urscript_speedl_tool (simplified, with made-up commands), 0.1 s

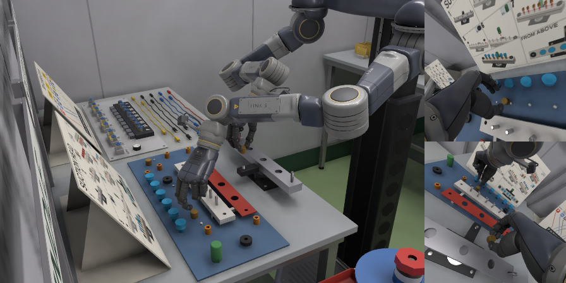R 74 530 1033, 0 100 0, -90 0 -43, 12, tips 15 33 124, 24 61 126, 6 59 124, -10 41 57, -22 42 51. L -69 566 810, 0 100 0, 56 0 83, 32, tips 15 -24 124, 24 -70 125, 7 -71 125, -10 -40 66, -21 -39 60. Base. Camera 625, -2 45 90, 100 3 0

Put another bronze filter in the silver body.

right: speedl(in_tool([0.129, -0.121, 0.005, 0.00, 0.00, 0.00]), a=5)
right: rq_move(255)
right: set_thumb([0.000, 0.000, 0.000])
right: set_index([0.000, 0.000, 0.000])
right: set_middle([0.000, 0.000, 0.000])
right: set_ring([0.000, 0.000, 0.000])
right: set_little([0.000, 0.000, 0.000])
left: speedl(in_tool([-0.003, -0.002, 0.000, 0.00, 0.00, 0.00]), a=5)
left: rq_move(170)
left: set_thumb([0.000, 0.000, 0.000])
left: set_index([0.000, 0.000, 0.000])
left: set_middle([0.000, 0.000, 0.000])
left: set_ring([0.000, 0.000, 0.000])
left: set_little([0.000, 0.000, 0.000])
set_base([0.000, 0.000, 0.00])
